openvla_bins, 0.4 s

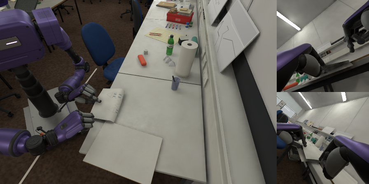R -319 195 1072, 54 16 83, 55 -81 -20, 0, tips 37 77 141, 31 83 218, 11 76 130, -17 70 116, -39 68 105. L -313 72 1224, 91 39 11, -37 69 62, 0, tips 25 -66 219, 29 -90 220, 11 -79 109, -17 -75 98, -39 -73 89. Camera 977, 0 -68 -73

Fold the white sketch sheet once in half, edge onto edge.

140 103 146 128 127 128 0 128 128 128 128 128 128 128 128 128 128 128 128 128 128 128 124 129 131 128 128 128 0 128 128 128 128 128 128 128 128 128 128 128 128 128 128 128
